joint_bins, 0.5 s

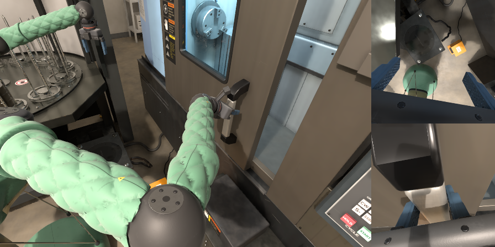R joints 67 110 -79 119 27 -47 82, 573 -843 1053, 69 -56 -47, -63 -78 0, 42. L joints 90 23 -74 90 90 -106 68, 808 -18 1145, 0 0 -100, 0 -100 0, 110. Torso joints 655. Camera -178 -833 1580, 74 20 -64, 27 -96 0

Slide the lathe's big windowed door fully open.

128 87 143 131 124 82 133 77 128 129 128 128 128 128 128 255 128
